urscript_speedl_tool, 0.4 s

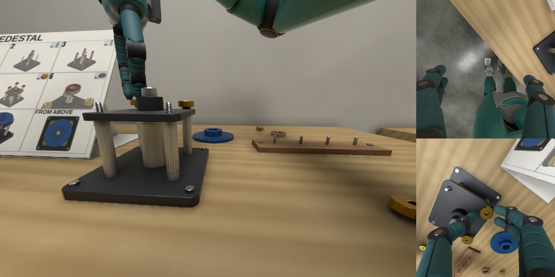R -114 -20 236, 0 100 0, -51 0 86, 27, tips 0 -23 146, 12 21 146, -12 22 147. L -264 -77 -13, 0 100 0, 76 0 65, 126, tips 0 75 145, 12 -74 147, -12 -74 147. Base. Camera 102, 0 26 97, 100 0 0

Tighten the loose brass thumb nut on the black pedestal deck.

speedl(in_tool([-0.003, 0.004, 0.018, -0.01, 0.01, -2.23]), a=5) # right
rq_move(200) # right
set_thumb([0.000, 0.000, 0.000]) # right
set_index([0.000, 0.000, 0.000]) # right
set_middle([0.000, 0.000, 0.000]) # right
speedl(in_tool([0.000, 0.000, 0.000, 0.00, 0.00, 0.00]), a=5) # left
rq_move(0) # left
set_thumb([0.000, 0.000, 0.000]) # left
set_index([0.000, 0.000, 0.000]) # left
set_middle([0.000, 0.000, 0.000]) # left
set_base([0.000, 0.000, 0.000])
